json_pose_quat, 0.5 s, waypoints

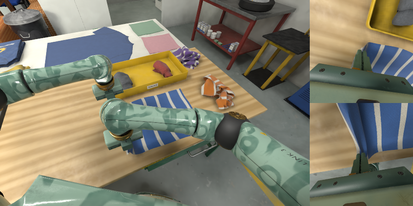R 286 145 916, -2 4 -100, 54 -84 -4, 2. L 470 269 914, 1 1 -100, 56 -83 0, 2. Base. Head 10 52. Camera 127 13 1406, 61 11 -79, 17 -99 0
{"right": {"position": [0.286, 0.145, 0.916], "rotation": [0.021, -0.959, -0.283, 0.004], "gripper": 0.002}, "left": {"position": [0.470, 0.269, 0.914], "rotation": [0.001, -0.956, -0.294, -0.005], "gripper": 0.002}, "base": [0.000, 0.000, 0.000], "head": [0.173, 0.907]}

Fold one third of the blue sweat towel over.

{"right": {"position": [0.317, 0.097, 0.948], "rotation": [0.049, -0.958, -0.282, 0.014], "gripper": 0.000}, "left": {"position": [0.502, 0.222, 0.948], "rotation": [0.000, -0.955, -0.295, -0.005], "gripper": 0.005}, "base": [0.000, 0.000, -0.001]}
